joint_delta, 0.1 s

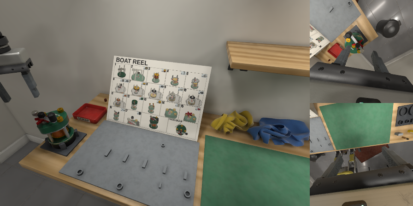R joints 131 64 -98 100 -66 115 -140, 370 -330 362, 0 0 -100, 0 -100 0, 110. L joints 123 79 -108 91 96 -105 -134, 393 473 250, 0 0 -100, -55 83 0, 60. Torso joints 418. Base. Head 13 36. Camera 126 20 481, 79 18 -58, 23 -97 0

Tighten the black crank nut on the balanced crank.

R500500500499500500500500 L529530526530501443506501 B500500500
